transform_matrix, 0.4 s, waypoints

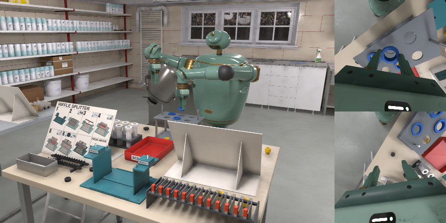R 401 -271 336, 0 0 -100, 42 91 0, 62. L 381 -47 197, -1 0 -100, 48 88 0, 48. Base. Camera 1751 1053 663, -72 -64 -27, -67 74 1
right matrix: -0.907 0.422 -0.004 0.401 0.422 0.907 0.004 -0.271 0.005 0.002 -1.000 0.336; gripper: 0.062
left matrix: -0.878 0.479 -0.007 0.381 0.479 0.878 0.000 -0.047 0.006 -0.004 -1.000 0.197; gripper: 0.048
base: 0.000 0.000 0.000

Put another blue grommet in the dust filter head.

right matrix: -0.906 0.422 -0.004 0.401 0.422 0.906 0.004 -0.271 0.005 0.002 -1.000 0.336
left matrix: -0.878 0.479 -0.005 0.382 0.479 0.878 -0.003 -0.048 0.003 -0.005 -1.000 0.176; gripper: 0.043
